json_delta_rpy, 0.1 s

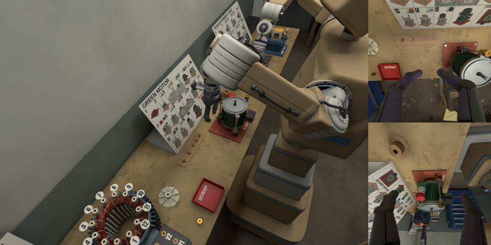R 312 -116 181, 5 54 -84, -100 9 0, 126, tips 0 -75 146, 0 74 147. L 359 208 220, 1 -1 -100, -1 -100 1, 30, tips 0 24 146, 0 -23 146. Base. Camera 124 745 862, 38 -54 -76, -87 -48 -9

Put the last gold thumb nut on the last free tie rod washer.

{"right": {"position": {"x": 0.0, "y": 0.4, "z": 0.1}}, "left": {"position": {"x": -3.8, "y": 9.2, "z": -1.6}, "rotation": {"roll": 0.4, "pitch": 0.2, "yaw": 4.0}}}
